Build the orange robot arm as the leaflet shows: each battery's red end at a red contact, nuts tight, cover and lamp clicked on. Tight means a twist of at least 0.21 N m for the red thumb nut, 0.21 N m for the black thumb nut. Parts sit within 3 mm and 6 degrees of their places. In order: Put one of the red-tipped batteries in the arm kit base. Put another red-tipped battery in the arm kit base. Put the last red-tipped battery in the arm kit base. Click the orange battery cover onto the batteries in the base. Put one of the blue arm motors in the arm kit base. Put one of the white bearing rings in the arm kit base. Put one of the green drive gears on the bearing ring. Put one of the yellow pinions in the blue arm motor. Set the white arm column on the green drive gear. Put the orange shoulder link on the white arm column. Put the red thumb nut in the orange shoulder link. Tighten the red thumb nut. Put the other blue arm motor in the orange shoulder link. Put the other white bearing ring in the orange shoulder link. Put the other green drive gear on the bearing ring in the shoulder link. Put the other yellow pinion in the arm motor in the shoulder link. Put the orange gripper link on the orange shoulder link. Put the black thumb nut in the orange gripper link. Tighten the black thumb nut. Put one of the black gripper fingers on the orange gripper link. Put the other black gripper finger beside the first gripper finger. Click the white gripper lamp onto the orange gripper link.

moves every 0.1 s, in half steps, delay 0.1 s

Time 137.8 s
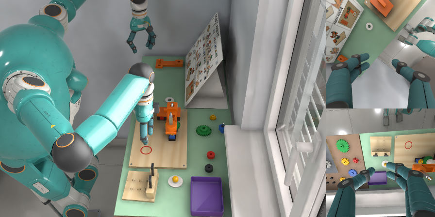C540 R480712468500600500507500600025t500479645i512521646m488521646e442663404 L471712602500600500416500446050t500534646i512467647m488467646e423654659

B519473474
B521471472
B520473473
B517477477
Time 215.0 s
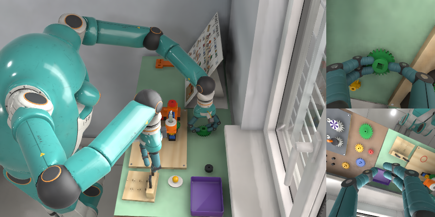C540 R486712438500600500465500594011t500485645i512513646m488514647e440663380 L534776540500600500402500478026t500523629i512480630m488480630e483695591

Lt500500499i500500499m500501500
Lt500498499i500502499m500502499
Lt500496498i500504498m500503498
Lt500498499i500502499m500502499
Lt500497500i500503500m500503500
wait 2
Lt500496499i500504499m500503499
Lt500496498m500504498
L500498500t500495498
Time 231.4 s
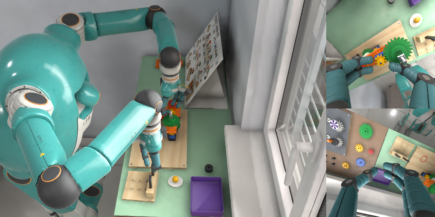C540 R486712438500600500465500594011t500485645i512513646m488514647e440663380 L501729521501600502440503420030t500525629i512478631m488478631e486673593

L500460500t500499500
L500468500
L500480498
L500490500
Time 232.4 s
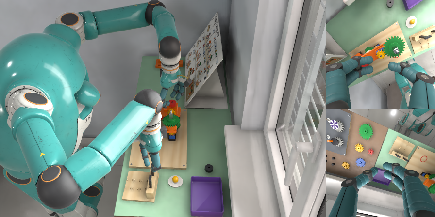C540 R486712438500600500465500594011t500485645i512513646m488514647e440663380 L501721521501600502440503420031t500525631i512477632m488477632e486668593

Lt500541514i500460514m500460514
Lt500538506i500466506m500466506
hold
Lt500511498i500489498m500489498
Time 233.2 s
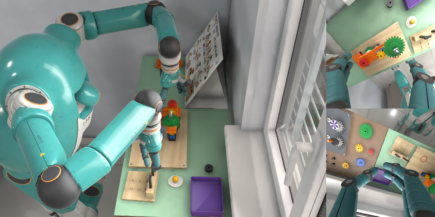C540 R486712438500600500465500594011t500485645i512513646m488514647e440663380 L501721522501600502440503420126t500575645i512427646m488427647e486668593

L509524589500494500500t500488500i500512500m500512500
L509528602500492500500t500491500i500511500m500511500
L509528606500490500500t500494500i500512500m500511500
L509526606500488500500t500495500i500512500m500511500
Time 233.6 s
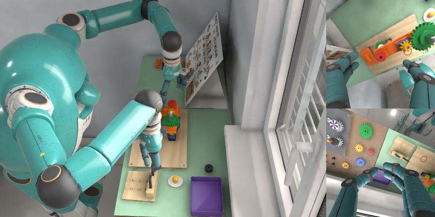C540 R486712438500600500465500594011t500485645i512513646m488514647e440663380 L503727542501600502444503417099t500560646i512443647m488443647e480670609

L509524608500488502500t500495500i500511500m500511500e441490578
L509524608500486502500t500493500i500512500m500511500
L507526605500486500500t500492500i500505500m500511500
L507528605500486500500t500491500i500505500m500505500
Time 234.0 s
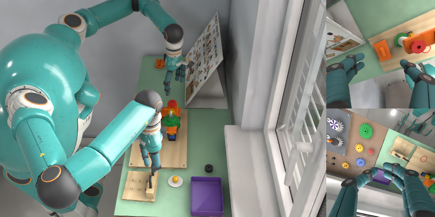C540 R486712438500600500465500594011t500485645i512513646m488514647e440663379 L504732565500600502453502412078t500553646i512458647m488456647e467669626

L507528607500486500500t500491500i500504500m500504500
L509528608500484500500t500491500
L509528606500484500500t500500499m500504500
L509526606500484500500t500489498i500511498m500511498
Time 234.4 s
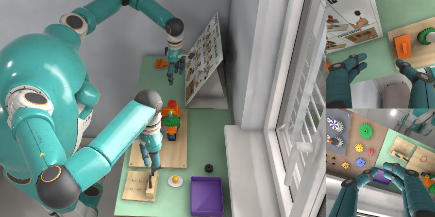C540 R486712438500600500465500594011t500485645i512513646m488514647e440663379 L506738588500600502463501407064t500542646i512462647m488461647e453667637

L511524606500484500500t500498500i500501500m500501500
L511524606500486500500t500488499i500506499m500506499
L507526607500486500500t500502501i500495501m500495501
L507526607500486498500t500502500e473486511
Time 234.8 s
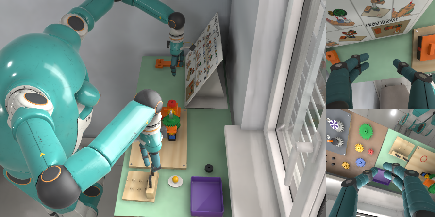C540 R486712438500600500465500594011t500485645i512513646m488514647e440663379 L507744611499600501474501404051t500535645i512467646m488467646e444665642

L507526607500486498500
L509526606500486500500
L507530603500486500500
L511526604500488498500
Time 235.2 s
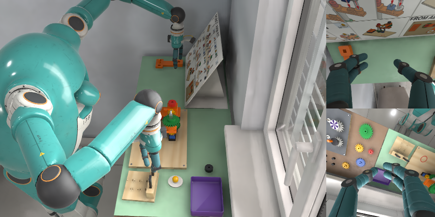C540 R486712438500600500465500594011t500485645i512513646m488514647e440662380 L509750634499600500484500401059t500539645i512463647m488463647e440664644

L509526606500490500500
L509530602500490500500
L509532589500492500500
L506534573502494498500
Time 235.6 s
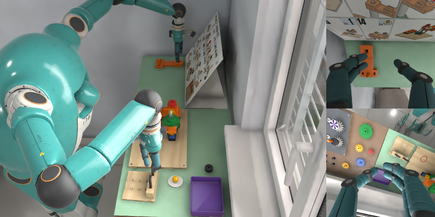C540 R486712438500600500465500594011t500485645i512513646m488514647e440662380 L510756657500600499492499400059t500539645i512463647m488463647e441670643

L503534551502496498500
L501530528
L503518512
L502506504
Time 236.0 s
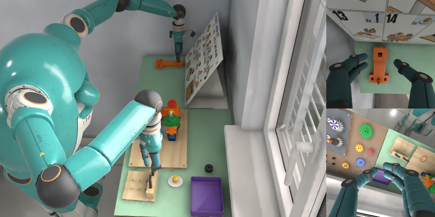C540 R486712438500600500465500594011t500485645i512513646m488514647e440662380 L511762666500600500494500400059t500539645i512462647m488463647e445677641

hold
hold
hold
L500518500
L500534500
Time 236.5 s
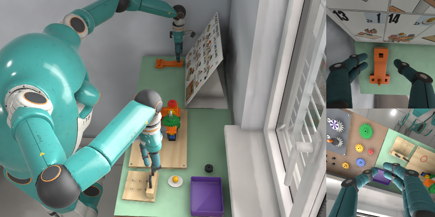C540 R486712438500600500465500594011t500485645i512513646m488514647e440662380 L511763666500600500494500400059t500539645i512462647m488463647e446677641

L500538498
L502530500
L500522500
L500516500
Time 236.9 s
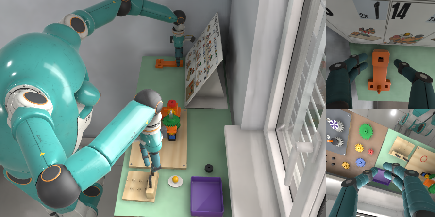C540 R486712438500600500465500594011t500485645i512513646m488514647e440662380 L511770666500600500494500400059t500539645i512462647m488463647e447682640

L500512500
L500510500
hold
hold
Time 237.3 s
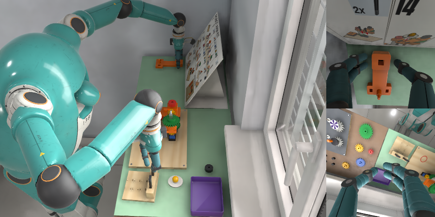C540 R486712438500600500465500594011t500485645i512513646m488514647e440662380 L511773666500600500494500400059t500539645i512462647m488463647e448684639

hold
Lt500492500i500509500m500509500
Lt500488500i500512500m500512500
Lt500488500i500512500m500513500
Lt500497499i500503499m500503499
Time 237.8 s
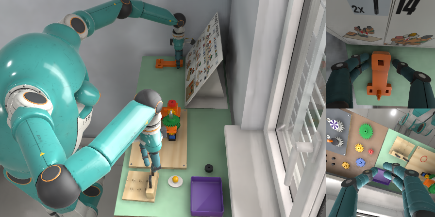C540 R486712438500600500465500594011t500485645i512513646m488514647e440662380 L511773666500600500494500400047t500533646i512468647m488469647e448684639

Lt500487496i500511497m500511497
Lt500477492i500517494m500518494
Lt500471488i500523492m500523492
Lt500472488m500523492
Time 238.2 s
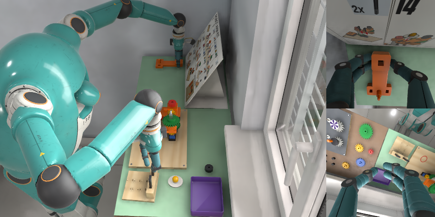C540 R486712438500600500465500594011t500485645i512513646m488514647e440662380 L511773666500600500494500400035t500527645i512475646m488475646e448684639

Li500523493
Lt500474490i500522493m500522493
hold
hold
L498484496
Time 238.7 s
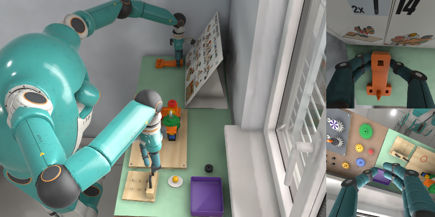C540 R486712438500600500465500594011t500485645i512513646m488514647e440662380 L511773666500600500494500400034t500526644i512475646m488475646e448684639

L500466486t500475490i500521493m500521493
L498454460t500476491
L494454429
L489454410
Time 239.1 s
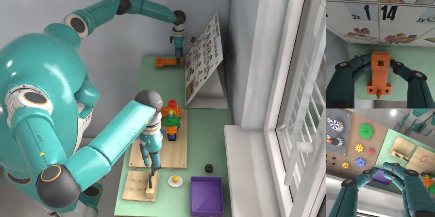C540 R486712438500600500465500594011t500485645i512513646m488514647e440662380 L511767662500600500494500400034t500526644i512475646m488475646e445679641

L490458402
L491464400e492462503
L493466399
L493464397
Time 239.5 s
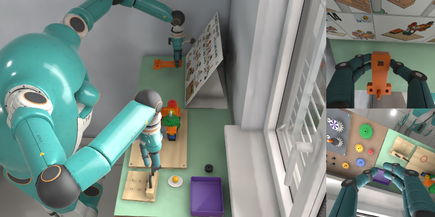C540 R486712438500600500465500594011t500485645i512513646m488514647e440662380 L509758642501600501494501400034t500526644i512475646m488475646e441669644

L493464397
L495464397
L495468401
L493466399
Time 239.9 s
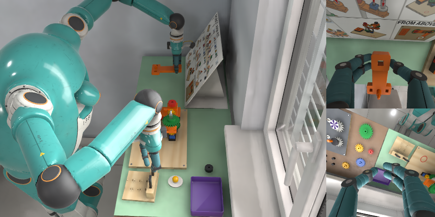C540 R486712438500600500465500594011t500485645i512513646m488514647e440662380 L508750619501600501494501400034t500526644i512475646m488475646e442665643

L489462396500500502500
L487462398
L489460396
L491462396e547502471
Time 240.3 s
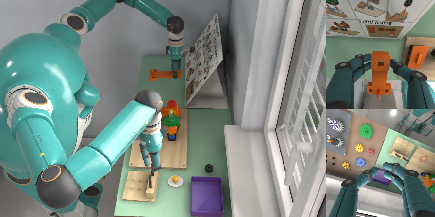C540 R486712438500600500465500594011t500485645i512513646m488514647e440662380 L506742597500600501494501400034t500526644i512475646m488475646e448666640

L491462394e554502464
L491466396e554506462
L491466396e559508452
L491468396e560506446
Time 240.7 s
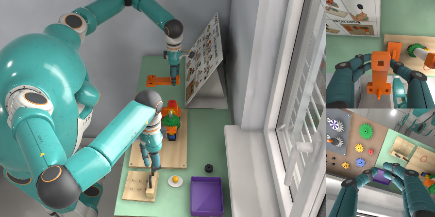C540 R486712438500600500465500594011t500485645i512513646m488514647e440663380 L504734574500600501494501400034t500526644i512475646m488475646e459667633

L491468396500500502500
L491466396
L493464397
L493464397
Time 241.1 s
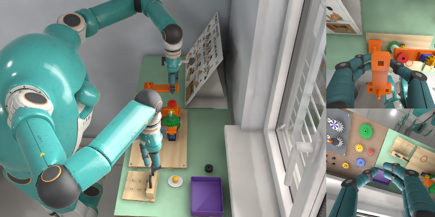C540 R486712438500600500465500594011t500485645i512513646m488514647e440663380 L502727552499600501494501400034t500526644i512475646m488475646e472668620

L493464397
L493462399
L492464403
L491472413e527480420
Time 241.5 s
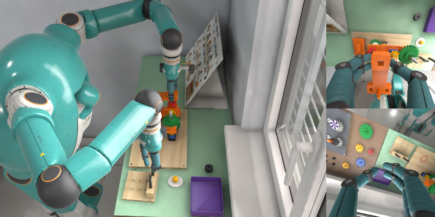C540 R486712438500600500465500594011t500485645i512513646m488514647e440663380 L501719530499600501494501400034t500526644i512475646m488475646e483667601

L492482425
L494496445
L494508463
L498508482
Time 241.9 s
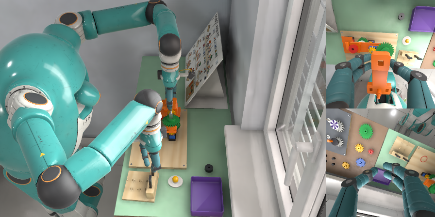C540 R486712438500600500465500594011t500485645i512513646m488514647e440663380 L500715513499600501494501400034t500526644i512475646m488475646e488664586

L498504496
hold
hold
hold
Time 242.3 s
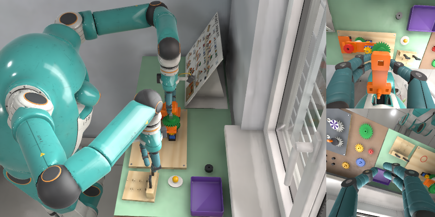C540 R486712438500600500465500594011t500485645i512513646m488514647e440663380 L499716511499600501494501400034t500526644i512475646m488475646e488665584

L502508498500500504500
L502516498501500506500
L502524500
L502526502
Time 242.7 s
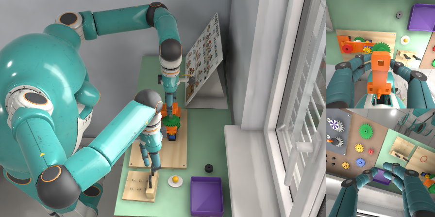C540 R486712438500600500465500594011t500485645i512513646m488514647e440663380 L499718511497600501494501400034t500526644i512475646m488475646e489666584

L500522500
L500516498
L500518498
L500520500500500502500
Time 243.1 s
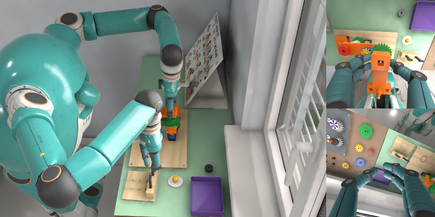C540 R486712438500600500465500594011t500485645i512513646m488514647e440663380 L500723511497600501494501400034t500526644i512475646m488475646e489669584

L500516500
L500510500
L500506500
hold
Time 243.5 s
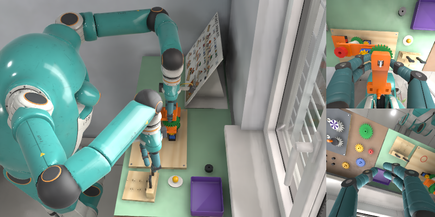C540 R486712438500600500465500594011t500485645i512513646m488514647e440663380 L500726511496600501494501400034t500526644i512475646m488475646e489671583

hold
R518518518500498500500t500495500i500505500m500505500 Lt500482494i500516495m500515495
R536538536t500487500i500513500m500513500 Lt500494499i500505499m500505499
R553552548500496500500t500483500i500518500m500518500 Lt500501500i500499500m500499500
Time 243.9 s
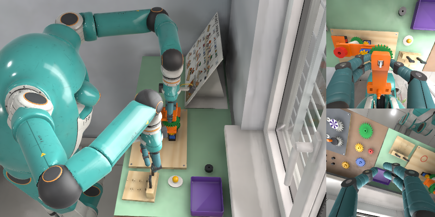C540 R487713439500600500464500593013t500484645i512514646m488514647e442664380 L499727511496600501494501400034t500526644i512475646m488475646e489671584

R561558553500494500500m500514500 L500496500t500502500i500498500m500498500
R561562555500492500500 L499472506t500503500i500497500m500497500
R558562557500492498500t500497500 L498446516t500503500i500496500m500496500
R558562559500492498500 L498436540500500498500t500506500i500495500m500494500
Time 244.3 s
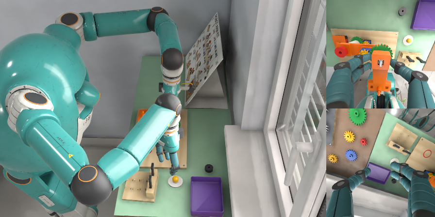C540 R499726450499600500460499592046t500468645i512531646m488531647e456674390 L500724511496600501494501400039t500529645i512472646m488472647e489670584

R558562560500492498500 L495446564
R560564563500492498500 L491464584t500503500i500497500
R558564560500490498500 L488484593500500500500
R558566559500490498500 L490494597500500498500
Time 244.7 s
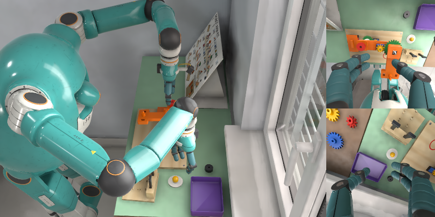C540 R512740464499600500455499589048t500467645i512532646m488532647e467684404 L498713524497600501494501400049t500534645i512468646m488467646e485663596

R560566559500492498500 L491498600
R560562557500494498500 L491500600500500500500
R557558552500494498500 L492500598500500498500
R549550548500494498500 L492500596e433484579
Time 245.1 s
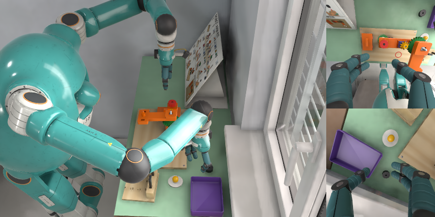C540 R525754476499600500449499586048t500467645i512532646m488532647e475691421 L496712545498600500494500400050t500534645i512467646m488467646e475663616

R542544539500496498500 L490500591e430482573
R531534529500498498500 L491500580500500500500e436482557
R522526522500498498500 L493500566e445488544
R513512513 L494500552500500500500
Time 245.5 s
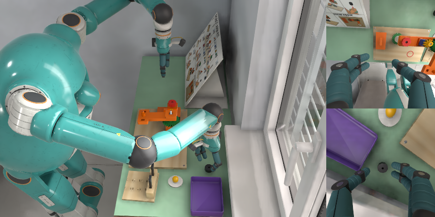C540 R533763485499600500447499585048t500467645i512532646m488532647e479695436 L494712565500600500494500400050t500534645i512467646m488467646e460659631

R504504504 L496500538
L498500520
R500500498
hold
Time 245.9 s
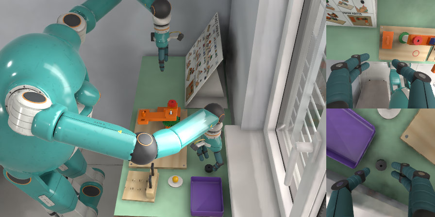C540 R535765487500600500446500584048t500467645i512532646m488532647e479696439 L493712573500600500494500400050t500534645i512467646m488467646e453658636

hold
hold
R500512500500498500500
R502526500
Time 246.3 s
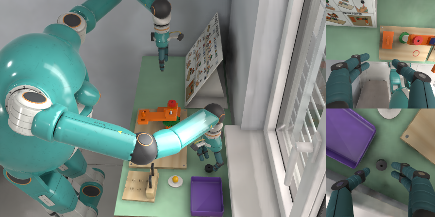C540 R535765487500600500446500584048t500467645i512532646m488532647e479696438 L493712573500600500494500400050t500534645i512467646m488467646e453658636

R500530500500498500500
R500524500
R498516500
R500512500
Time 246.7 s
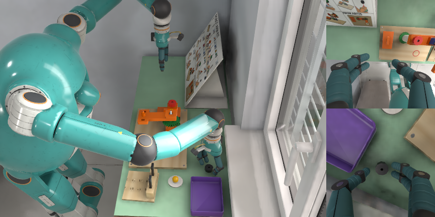C540 R535771487500600500445500583048t500467645i512532646m488532647e478698440 L493712573500600500494500400050t500534645i512467646m488467646e453658636

R500508500
R500506500
hold
hold
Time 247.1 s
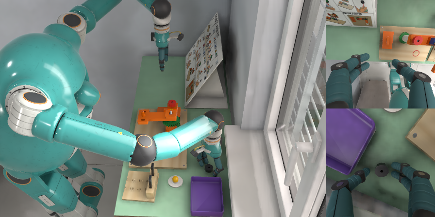C540 R535773487500600500445500583048t500467645i512532646m488532647e478699440 L493712573500600500494500400050t500534645i512467646m488467646e453658636

hold
Rt500508500i500492500m500492500
R500500502t500512500i500488500m500488500
R498500502t500512500i500489500m500488500
Rt500504500i500496500m500496500
Rt500508497i500494498m500494498
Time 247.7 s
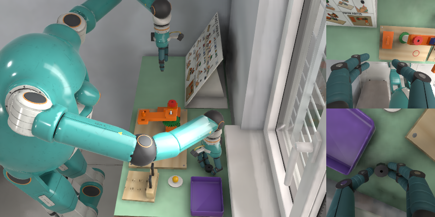C540 R535773487500600500445500583028t500477645i512523646m488522647e478699441 L493712573500600500494500400050t500534645i512467646m488467646e453658636

Rt500518493i500486496m500486495
Rt500528487i500478492m500478491
Rt500527487i500478492m500477491
Rt500527486i500478491m500477491
